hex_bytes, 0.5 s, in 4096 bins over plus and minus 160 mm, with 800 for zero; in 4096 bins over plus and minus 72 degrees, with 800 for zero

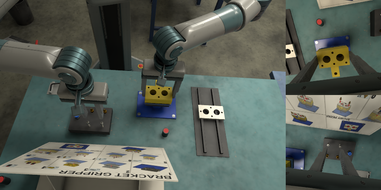R -146 637 301, 0 100 0, -100 0 5, 42. L 82 660 402, 0 100 0, -100 0 5, 99. Base. Camera 756, 3 86 51, 100 -3 0

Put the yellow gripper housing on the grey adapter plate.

800800800800800800AB580080684B8057FE8044D4800800800
